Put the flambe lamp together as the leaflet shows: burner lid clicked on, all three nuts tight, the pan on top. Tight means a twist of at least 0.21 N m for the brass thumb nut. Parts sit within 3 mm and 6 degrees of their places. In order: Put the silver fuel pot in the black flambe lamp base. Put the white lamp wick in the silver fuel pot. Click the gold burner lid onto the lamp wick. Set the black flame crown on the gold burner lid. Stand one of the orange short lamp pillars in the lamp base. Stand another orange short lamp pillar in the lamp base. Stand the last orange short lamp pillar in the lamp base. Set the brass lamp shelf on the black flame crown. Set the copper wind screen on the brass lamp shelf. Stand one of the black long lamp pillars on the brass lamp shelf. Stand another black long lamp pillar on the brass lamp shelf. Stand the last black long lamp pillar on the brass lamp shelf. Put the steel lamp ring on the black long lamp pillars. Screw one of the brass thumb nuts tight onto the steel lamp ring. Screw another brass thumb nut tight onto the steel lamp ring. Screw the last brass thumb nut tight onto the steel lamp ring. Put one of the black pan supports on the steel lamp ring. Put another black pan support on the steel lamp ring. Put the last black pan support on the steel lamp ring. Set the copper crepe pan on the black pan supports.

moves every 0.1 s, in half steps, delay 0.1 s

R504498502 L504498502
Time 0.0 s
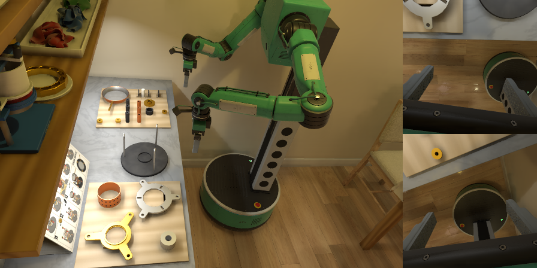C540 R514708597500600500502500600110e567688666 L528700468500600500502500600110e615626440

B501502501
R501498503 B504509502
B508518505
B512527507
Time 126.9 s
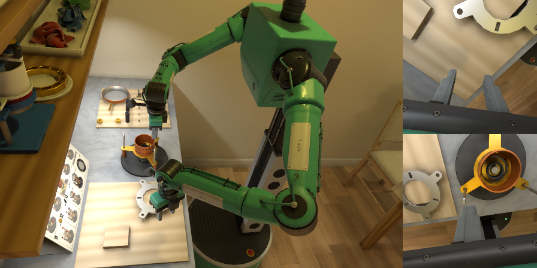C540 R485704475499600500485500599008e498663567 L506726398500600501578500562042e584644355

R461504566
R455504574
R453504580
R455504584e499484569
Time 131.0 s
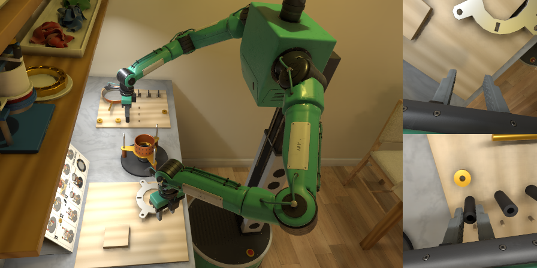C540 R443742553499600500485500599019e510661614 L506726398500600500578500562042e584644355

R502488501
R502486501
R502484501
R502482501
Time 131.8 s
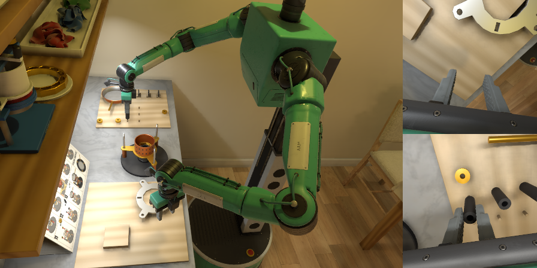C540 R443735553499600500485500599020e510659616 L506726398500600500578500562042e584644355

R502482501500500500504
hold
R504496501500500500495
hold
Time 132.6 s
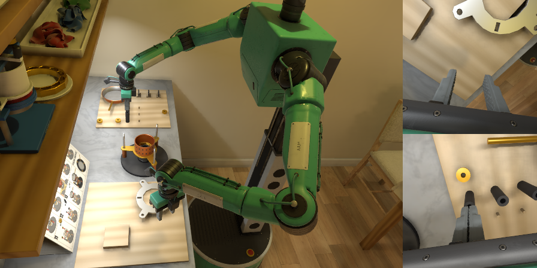C540 R443733553499600500485500599001e509658616 L506726398500600500578500562042e584644355

R502498501500500500533
hold
hold
hold
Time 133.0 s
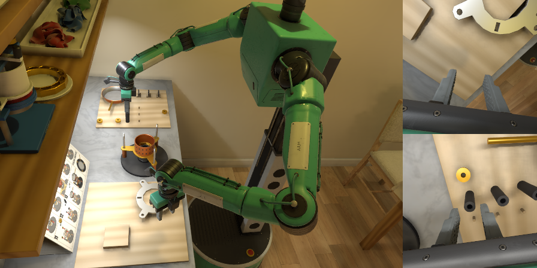C540 R443733553499600500485500599034e509658616 L506726398500600500578500562042e584644355

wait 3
R502500501
R503504500
R503510500
R503516500
R502522501
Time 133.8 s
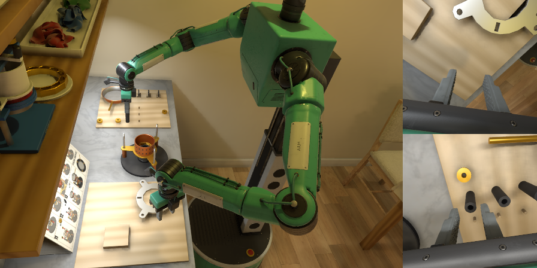C540 R443735552499600500485500599034e510659615 L506726398500600500578500562042e584644355

R503526502
R504530501
R503530500
R503530500
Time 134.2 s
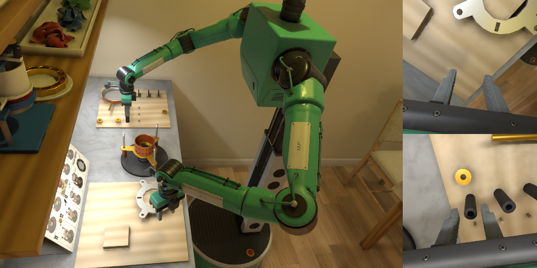C540 R444741552500600500485500599034e510662613 L506726398500600500578500562042e584644355

R503528502
R503522502
R500516503
R502512501
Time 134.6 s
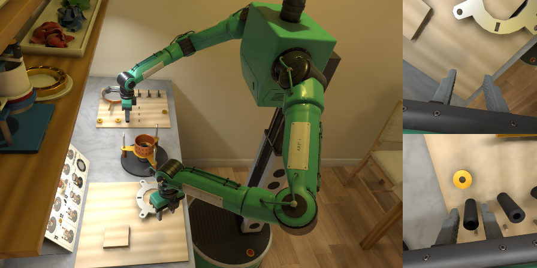C540 R444747552500600500485500599034e511664611 L506726398500600500578500562042e584644355

R502508501
hold
hold
hold
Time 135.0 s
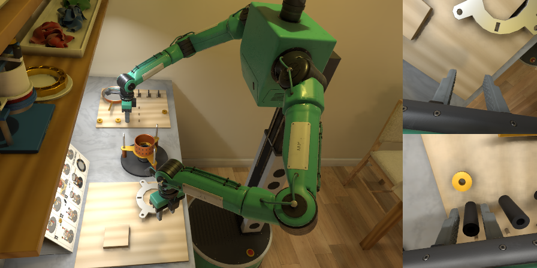C540 R444749552499600500485500599034e511664611 L506726398500600500578500562042e584644355

R502498501500500500466
hold
hold
hold
hold
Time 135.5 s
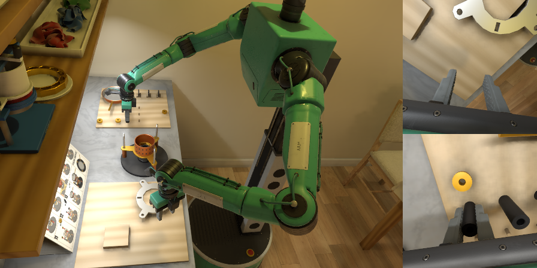C540 R444749552500600500485500599018e511664611 L506726398500600500578500562042e584644355

R503496502
R503494502e494492498
R502492501
R502490501
R502490501
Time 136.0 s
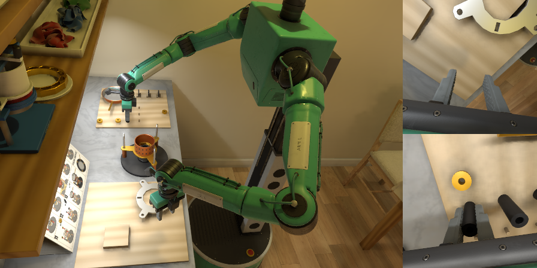C540 R444748552500600500485500599018e510663611 L506726398500600500578500562042e584644355

R500490503
R502492501
R502494501
hold
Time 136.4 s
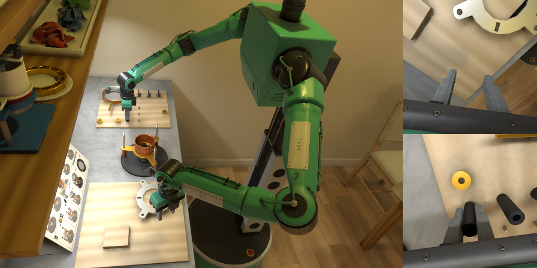C540 R444747553500600500485500599018e510663612 L506726398500600500578500562042e584644355

hold
hold
R502496501
R503494500
R502490501
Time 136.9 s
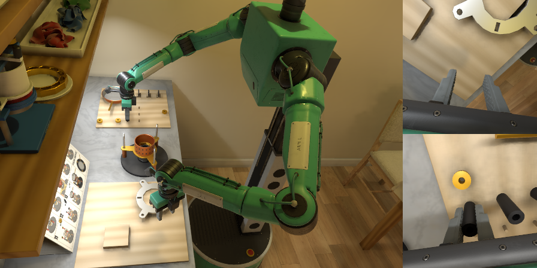C540 R444746552500600500485500599018e510663612 L506726398500600500578500562042e584644355

R502488501
R502486501
R502484501
R502484501
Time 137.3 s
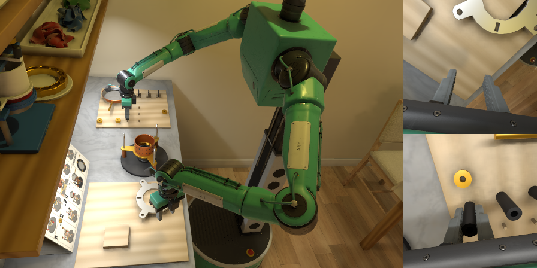C540 R443744552499600500485500599018e510662613 L506726398500600500578500562042e584644355

R502488501
R503490502
R503492502
hold
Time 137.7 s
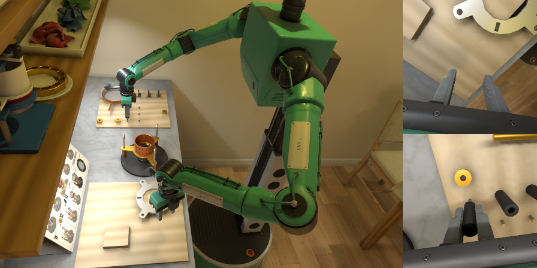C540 R444742552500600500485500599018e510661614 L506726398500600500578500562042e584644355

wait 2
R502490501
R502480501
R500466500
R500454500
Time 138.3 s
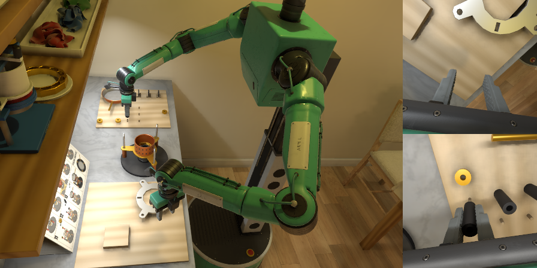C540 R443739552500600500485500599018e510660615 L506726398500600500578500562042e584644355

R502438501
R504424498
R508416493
R511414486e484470508
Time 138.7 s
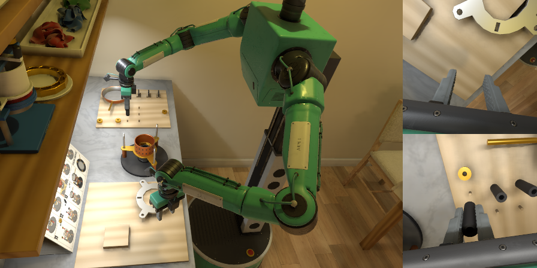C540 R444722551499600500485500599018e509655618 L506726398500600500578500562042e584644355

R519420471
R527430453
R536448437
R542464429
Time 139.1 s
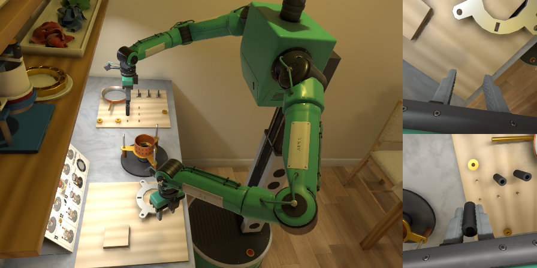C540 R448709544499600500485500599018e505651617 L506726398500600500578500562042e584644355

R545482422
R546492417e481512449
R546498417
R546498417
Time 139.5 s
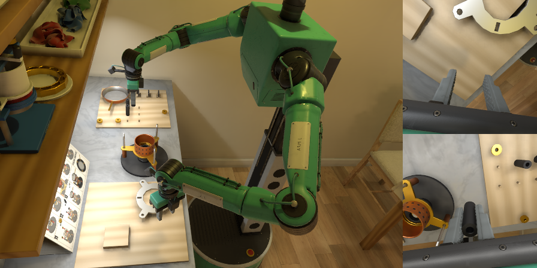C540 R458705526499600501485499599018e502654607 L506726398500600500578500562042e584644355

R548500418
R548500418
R548500418
R545498422e488512436
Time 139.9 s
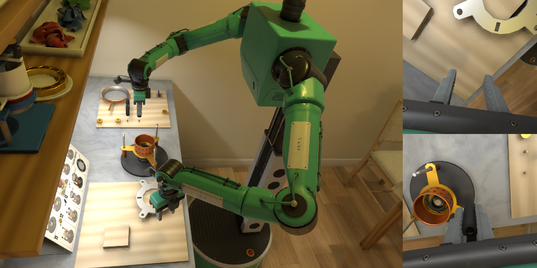C540 R467706508499600500485499599018e499659593 L506726398500600501578500562042e584644355

R544496423
R544494421
R544496421
R544498423
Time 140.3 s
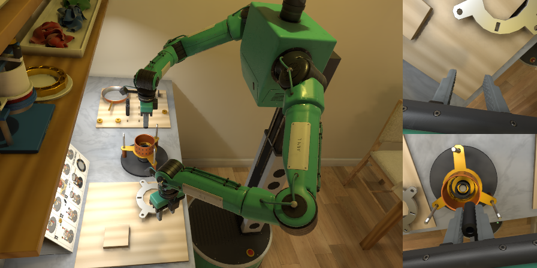C540 R477705490500600500485499599018e498661578 L506726398500600501578500562042e584644355

R541498431
R537500440
R530502453e503500452
R523506465
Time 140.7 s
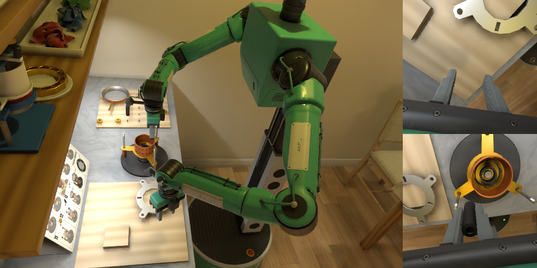C540 R485706474500600501485499599018e499663565 L506726398500600501578500562042e584644355

R515512479
R510518490
R504516498
R503512502
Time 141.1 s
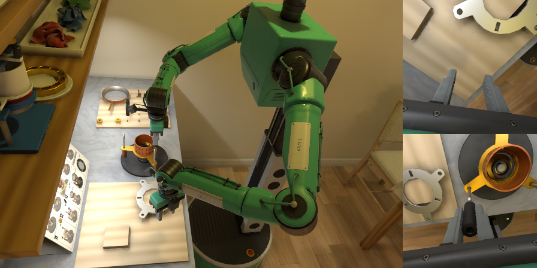C540 R488710470500600500485500599018e500664562 L506726398500600501578500562042e584644355

R502506504
hold
hold
R502500501500500500504
R500500503
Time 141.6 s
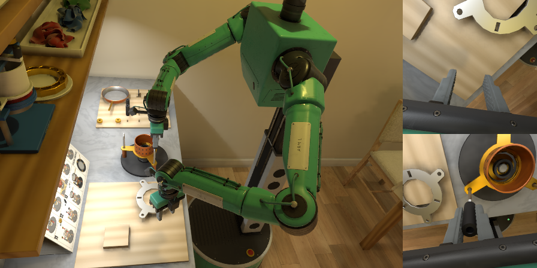C540 R488711470500600500485500599018e500665562 L506726398500600501578500562042e584644355

R500502503
R500502503
R503504502
R503504502
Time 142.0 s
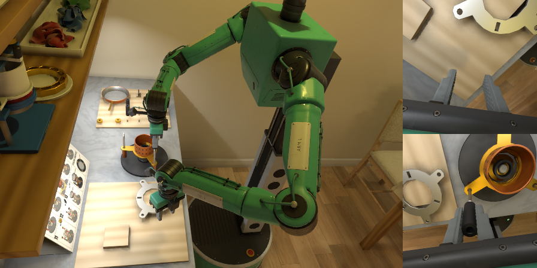C540 R487712470500600500485500599018e500665562 L506726398500600501578500562042e584644355

R502504504
R500506503
R500508503
R500506503
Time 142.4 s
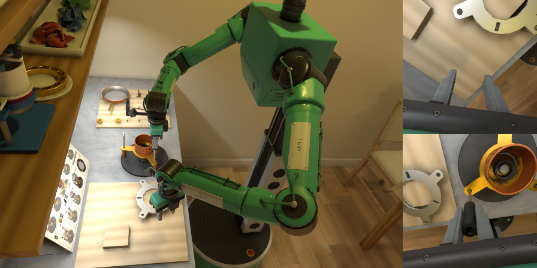C540 R487714470500600500485500599018e501666562 L506726398500600501578500562042e584644355

R502508501
R503510502
R502514504
R502518504
